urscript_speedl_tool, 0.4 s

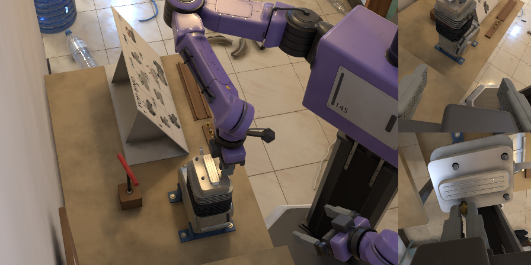R 125 1278 842, 0 100 0, -25 0 97, 9. L 313 1227 664, -53 59 61, 75 0 66, 94. Base. Camera 1592, 4 80 60, 100 -5 0

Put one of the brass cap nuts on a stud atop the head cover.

speedl(in_tool([0.001, -0.001, 0.009, 0.00, 0.00, 0.00]), a=5) # right
rq_move(232) # right
speedl(in_tool([0.000, 0.000, 0.000, 0.00, 0.00, 0.00]), a=5) # left
rq_move(0) # left
set_base([0.000, 0.000, 0.000])
